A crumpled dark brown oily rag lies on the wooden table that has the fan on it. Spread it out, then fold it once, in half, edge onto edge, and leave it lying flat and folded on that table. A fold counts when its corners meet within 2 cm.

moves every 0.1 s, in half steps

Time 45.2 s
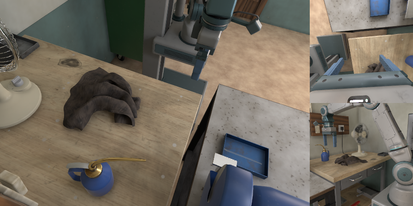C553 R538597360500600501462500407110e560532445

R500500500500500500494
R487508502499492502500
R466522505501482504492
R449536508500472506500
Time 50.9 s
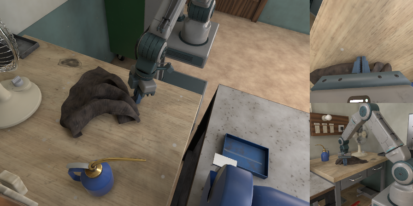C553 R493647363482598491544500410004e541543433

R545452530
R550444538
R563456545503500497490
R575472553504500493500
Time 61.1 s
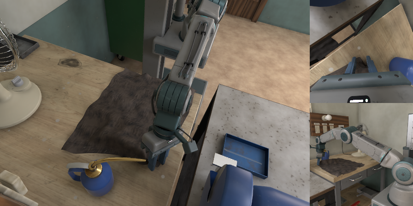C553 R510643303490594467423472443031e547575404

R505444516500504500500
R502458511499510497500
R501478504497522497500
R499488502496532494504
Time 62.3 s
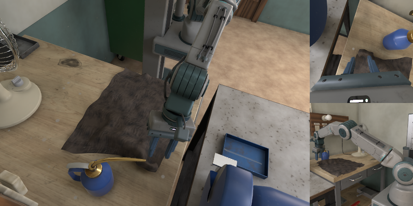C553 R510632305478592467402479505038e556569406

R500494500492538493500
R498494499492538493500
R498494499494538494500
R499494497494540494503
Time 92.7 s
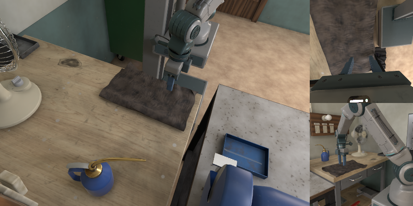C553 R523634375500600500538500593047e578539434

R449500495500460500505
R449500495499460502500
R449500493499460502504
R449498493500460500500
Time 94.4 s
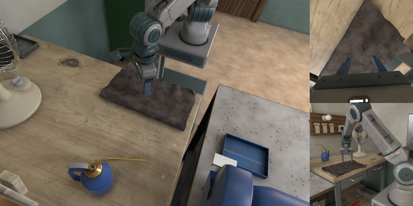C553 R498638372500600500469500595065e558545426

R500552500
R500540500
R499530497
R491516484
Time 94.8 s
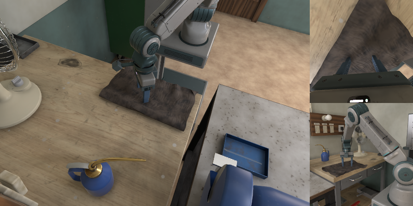C553 R498647372500600500469500595065e557548423

R483506469
R476504458
R475504455
R476504460
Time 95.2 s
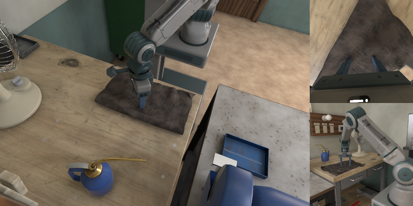C553 R494647365500600500469500595065e554553418

R481504464
R487504476
hold
hold
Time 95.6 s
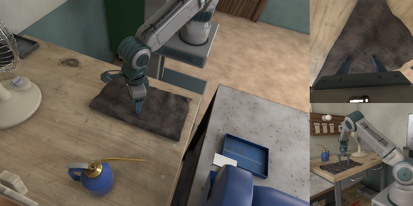C553 R491647360500600500469500595065e551557415

hold
hold
R500480500500500500497
R501456504500500500490
R495438520497502501497
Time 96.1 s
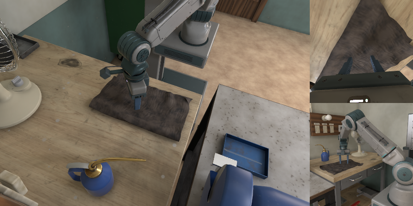C553 R491642361500600500469500595055e552555416

R488438540
R478458564500504500500
R469480583500506500495
R467492590500506500500
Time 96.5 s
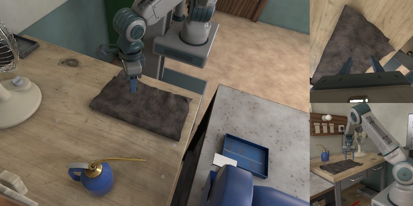C553 R486634375500600499472501596054e552547424

R466492592500506500496e496472535
R467492590502506501500e495476532
R469494584502506501500
R474494569500506500500
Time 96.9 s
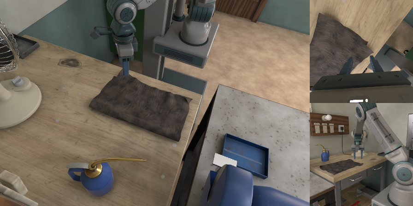C553 R480633393500600499476500597052e551541432

R482496547
R492498523
R497500508
hold
R500500500
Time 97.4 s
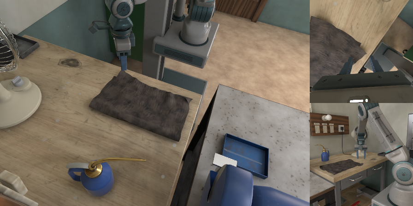C553 R478633397500600499477501597052e550539435

R499504502500500500495
R497526508500498500500
R495548513500494500494
R495558513502492501500
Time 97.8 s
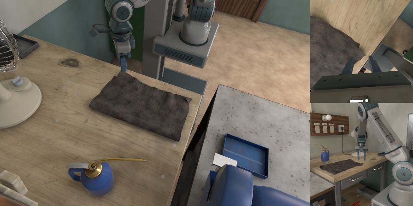C553 R477638398500600499476501597044e548540434

R495554513500494500500
R497544508500496500500
R499534502500498500486
R503520492
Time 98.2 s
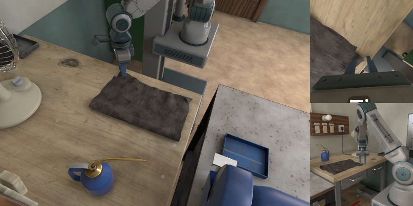C553 R477647400500600500472500596030e546543431

R505506487500500500485
R506504483
R507504481500500500493
R507504481500500500493
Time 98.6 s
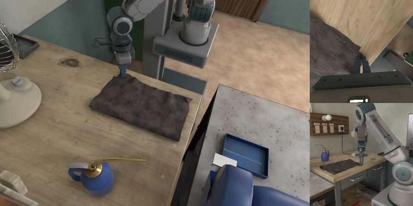C553 R478647397500600499472501596006e546544430

R506504483501500498495
R504504489
hold
hold
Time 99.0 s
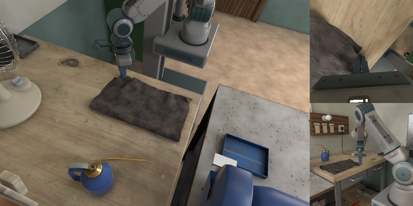C553 R478647395500600499472501596002e546545429

R501486490502500501500
R499466478
R497452472
R495448471
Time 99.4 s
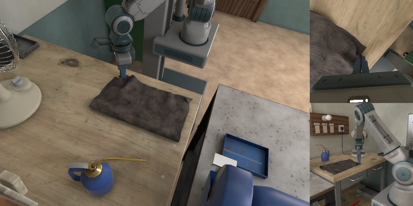C553 R478642391500600500472500596002e548544429

R492452468
R490456461
R486462455
R485468451
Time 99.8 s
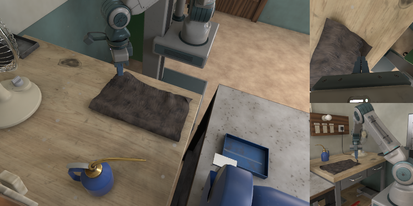C553 R476632384500600501472499596002e547546427

R485474452
R486480459
R491488476
hold
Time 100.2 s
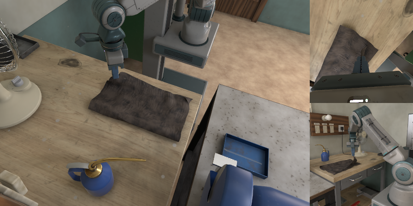C553 R473628376500600501472499596002e544550424

hold
hold
R509484480
R518470460
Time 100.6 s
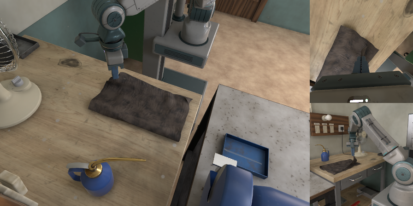C553 R474627374500600500473500596002e544550423

R527462446
R527464440
R525470434498500499500
R520480431
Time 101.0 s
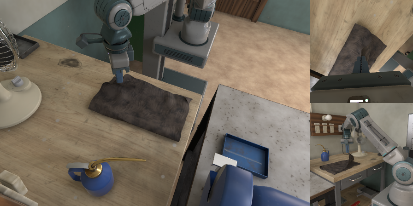C553 R479620362500600500472500596002e545553420

R515490431
R511498432
R509502437
R506502447
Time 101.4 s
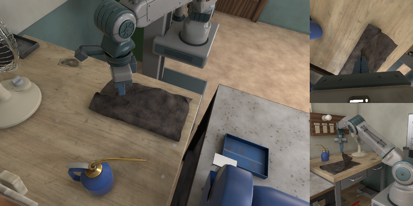C553 R482619348500600500472500596002e541562413

R504500470
hold
hold
R500500500
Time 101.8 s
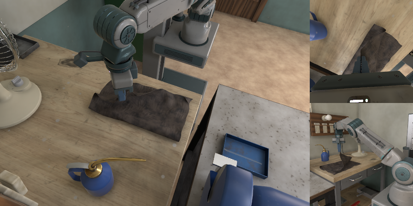C553 R482619344500600500472500596002e539566411

hold
hold
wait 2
R510494482
R519490464
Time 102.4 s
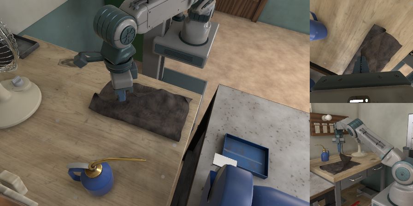C553 R483618343500600500472500596002e538567411

R522490455
R519492462
R512494477
hold
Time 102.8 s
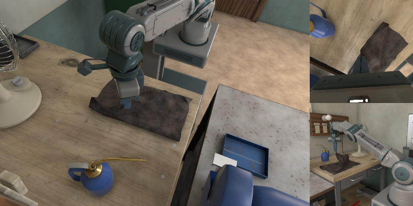C553 R487617335500600500472500596002e534575408

hold
hold
hold
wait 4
R497498503
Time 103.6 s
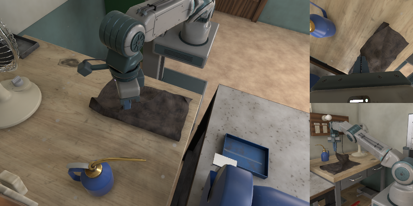C553 R487617335500600500472500596002e534575407

R483492518
R468486531
R458482541
R456482542
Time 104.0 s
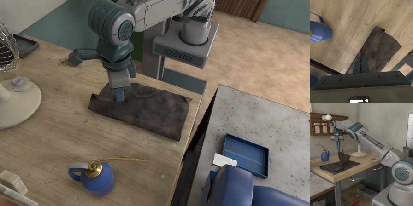C553 R480614342500600500472500596002e533571410

R458482541
R464484536
R480490523
hold
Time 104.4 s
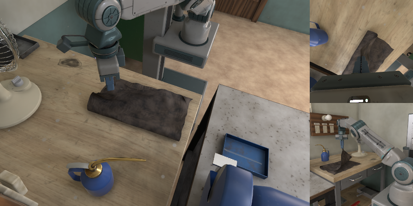C553 R474611348500600500472500596002e531568413

R500500500
hold
R497500503
R488500517
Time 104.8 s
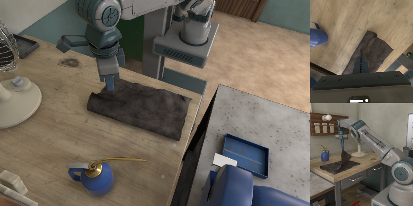C553 R474611348500600500472500596002e531568413

R478504533
R477512547
R485520556
R495530564e540454520
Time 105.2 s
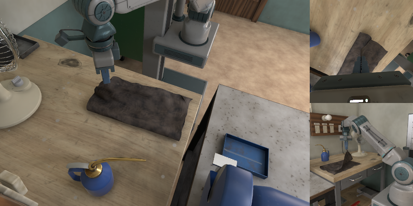C553 R470615358500600500472501596002e534561417

R502536566
R504540569
R504542569
R504544563
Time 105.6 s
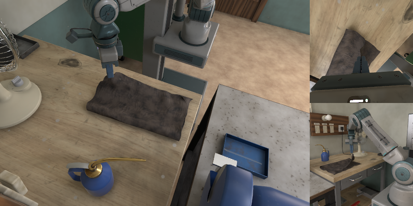C553 R470623372500600499472501596002e541552422

R503546552
R501546545
R501548540
R502548539
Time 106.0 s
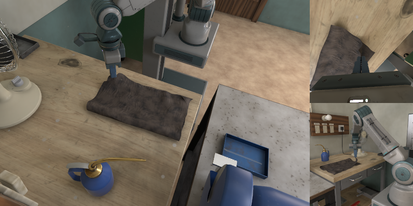C553 R471633381500600500472500596002e543549425

R502550537
R502546532
R502540526
R503524516
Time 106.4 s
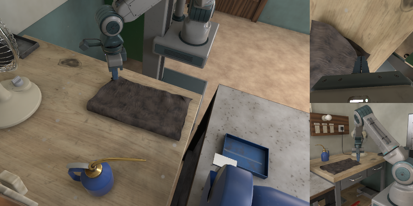C553 R471642388500600500472500596002e543548425

hold
hold
hold
R500508500
R501516498500500500512
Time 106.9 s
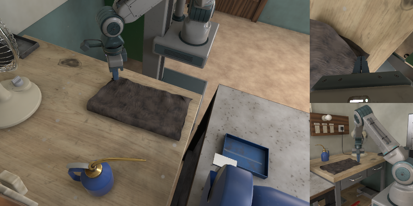C553 R471643388500600500472500596002e543549425

R501514498
hold
hold
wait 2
R499500502
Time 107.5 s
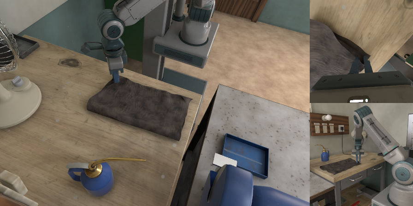C553 R472645388500600500472500596014e542549425

R495502513
R491504526
R490502537
R490502537
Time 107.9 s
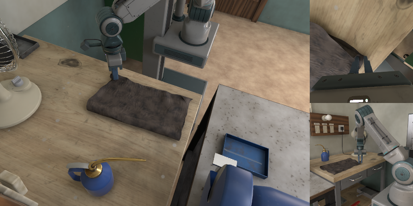C553 R470645393500600500472501596014e541548426

R490502537
R490502535
R495502521
R497500508
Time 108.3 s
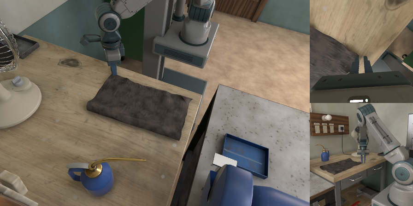C553 R468646399500600499472501596014e540546429

hold
hold
R500480500502500501504
R501460498500500500525
R503448484500498500500
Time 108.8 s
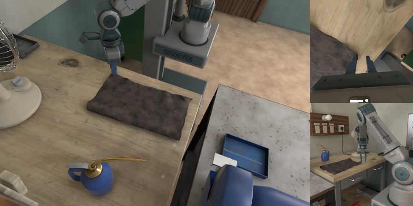C553 R468642399500600500472500596039e541545430

R504450470500496500518
R507464460500496500500
R506478464500496500500
R503492478
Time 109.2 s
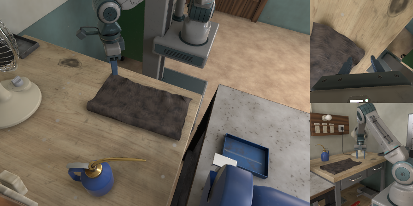C553 R469634392500600500470500595057e543545430

R501498490
hold
hold
R523500493500512500500
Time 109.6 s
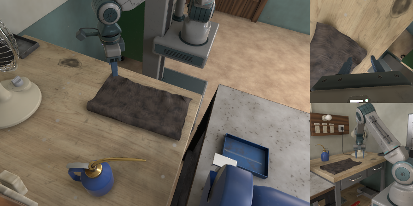C553 R470634391500600500470500595057e543545429

R546500484500526500500
R563500477500536500500
R565502476500538500497
R569500477500540500500
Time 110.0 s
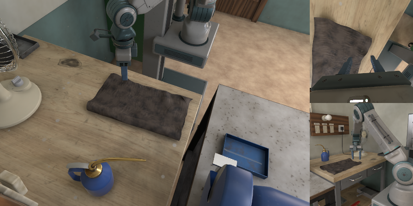C553 R482634386500600500495500600057e551544429

R572500476500540500500
R570500475500540500500
R568502475500540500500
R570502475500540500500
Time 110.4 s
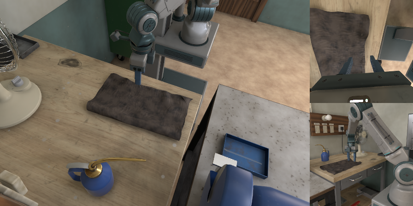C553 R497634381500600500524500597054e561542429

R570500475500540500500
R570500475501540498500
R570502475499540497500
R570502475498540499500
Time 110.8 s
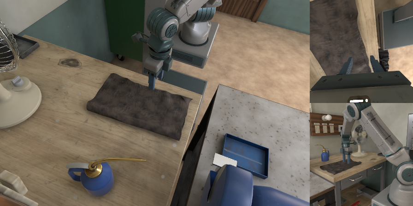C553 R511635376500600500551500586054e571542429

R570502475500540500497
R568502475500540500500e554512495
R568502475500540500500
R569500477500540500500
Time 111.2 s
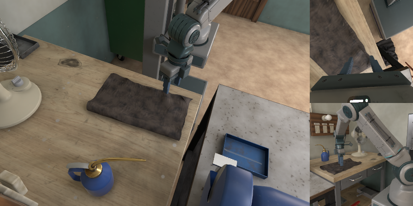C553 R526635371500600500573500568051e582544429

R567500477501538498500
R558500480500534500500
R546502484500526500500
R526500492500514500500
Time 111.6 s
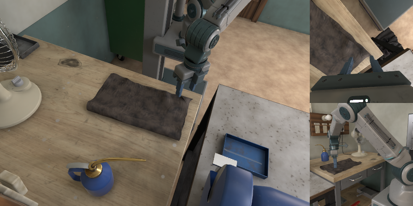C553 R537635367500600500586500551051e591546429

hold
hold
hold
R502522501504498493485
R503542503507496486480
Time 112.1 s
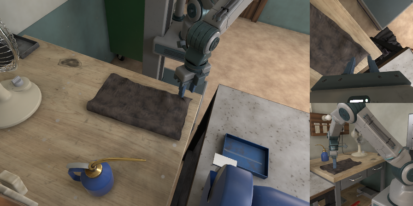C553 R537638367503600502586497551031e591547428

R501546503507494486500
R501536503505496491500
R503530503
R500526500501500498490
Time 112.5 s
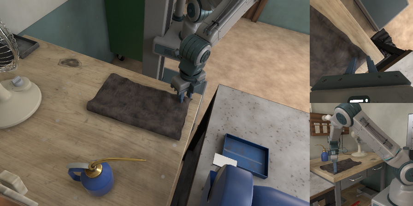C553 R538645367508600505584490553021e587550423

R496516499
R491508495500500500489
R490502492
R489500494500500500491
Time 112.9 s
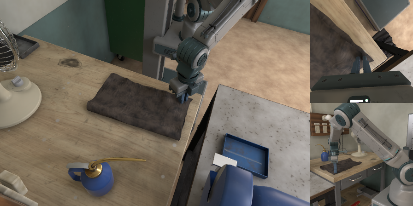C553 R536647366508600505584490553002e586552421

R489500494
R491502495
R495502496
hold
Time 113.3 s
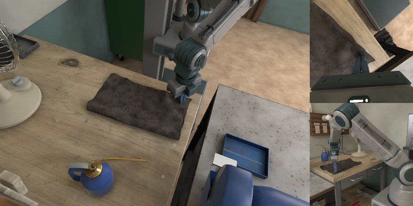C553 R535647365509599505584490553002e585553420

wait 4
R499480497496500505500
R500458494494500511500
R506448494492500512500
R515458493494500511500
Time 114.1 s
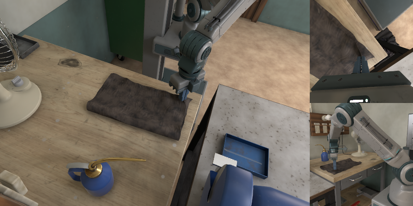C553 R535640364503600502585496553002e588549424

R523484495496500507500
R528512499
R518530504
R508536507
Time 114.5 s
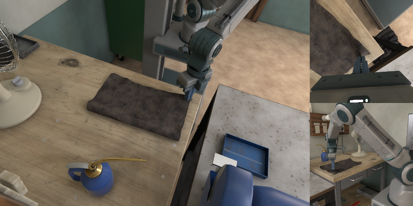C553 R539641364500600500585500553002e592549427

R502526505
hold
hold
hold
R500504500
